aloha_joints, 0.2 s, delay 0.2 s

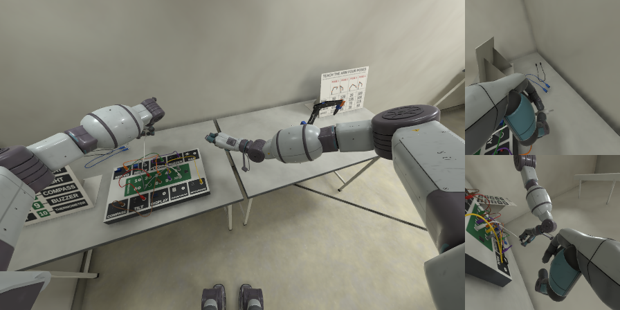R joints 89 32 -119 93 -96 -33 147, 698 103 153, 57 59 -57, -2 71 70, 6, tips 24 39 133, 26 77 135, 9 54 93. L joints 73 47 -75 77 36 -95 141, 780 496 118, 28 7 -96, 25 -97 0, 0, tips 24 -42 133, 27 -67 135, 9 -56 78. Torso joints 547. Base. Head 0 51. Camera 133 0 740, 63 0 -78, 0 -100 0
[1.275, 0.828, -1.315, 1.346, 0.626, -1.664, 2.459, 0.00, 0.024, -0.042, 0.133, 0.027, -0.067, 0.135, 0.009, -0.056, 0.078, 1.549, 0.559, -2.078, 1.623, -1.678, -0.576, 2.572, 0.05, 0.024, 0.039, 0.133, 0.026, 0.077, 0.135, 0.009, 0.054, 0.093, 0.547, 0.000, 0.000, 0.000, 0.000, 0.888]

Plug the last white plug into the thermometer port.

[1.287, 0.891, -1.332, 1.514, 0.673, -1.668, 2.239, 0.00, 0.027, -0.053, 0.128, 0.029, -0.058, 0.130, 0.009, -0.056, 0.078, 1.549, 0.559, -2.078, 1.623, -1.677, -0.576, 2.572, 0.05, 0.024, 0.039, 0.133, 0.026, 0.077, 0.135, 0.009, 0.054, 0.092, 0.547, 0.000, 0.000, 0.000, -0.001, 0.885]
